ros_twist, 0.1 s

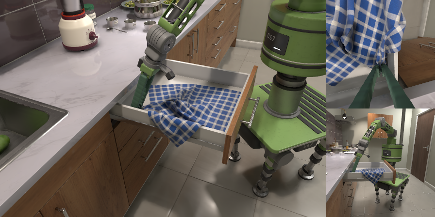R 879 44 798, 33 -15 -93, 70 70 14, 2. Camera 1032 887 1440, -24 -75 -61, -94 33 -4

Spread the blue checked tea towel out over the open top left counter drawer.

twist: {linear: {x: -0.016, y: 0.018, z: 0.061}, angular: {x: 0.00, y: 0.00, z: 0.00}}
gripper: {position: 0.000}
